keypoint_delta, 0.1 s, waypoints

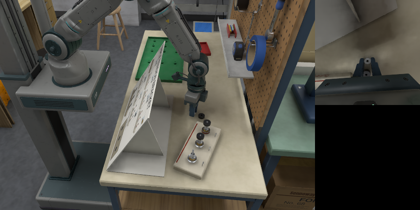R 137 713 762, 0 100 0, 45 0 89, 19. Base. Camera 1546, -1 66 75, 100 1 0

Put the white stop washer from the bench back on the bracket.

R500490500505500509496500491 B500500500
